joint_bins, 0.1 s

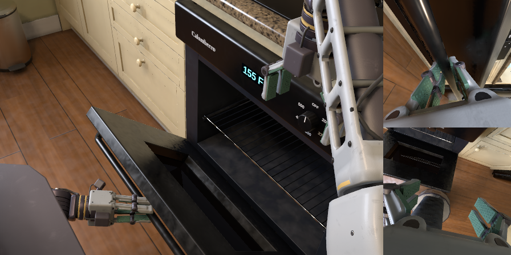R joints 81 20 -60 81 76 -115 56, 610 -69 951, 0 0 -100, 0 -100 0, 112. L joints -21 32 -20 86 0 24 117, 464 244 467, 87 -46 -20, 23 1 97, 22. Torso joints 180. Camera 211 -359 1339, 41 62 -67, 83 -56 0

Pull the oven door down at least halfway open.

128 128 128 128 128 128 128 255 130 121 128 113 124 139 126 0 128
